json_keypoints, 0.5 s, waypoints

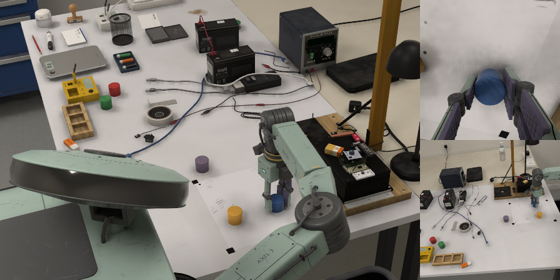R 629 448 26, 0 0 -100, 97 26 0, 37. Camera 69 -756 1174, 25 77 -58, 94 -33 -4
{"arm": {"points": [628.9, 448.5, 145.6, 601.3, 441.0, 25.6, 656.5, 455.7, 25.6]}}

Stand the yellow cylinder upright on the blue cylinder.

{"arm": {"points": [628.9, 448.6, 144.8, 585.3, 436.9, 24.8, 672.6, 460.2, 24.8]}}
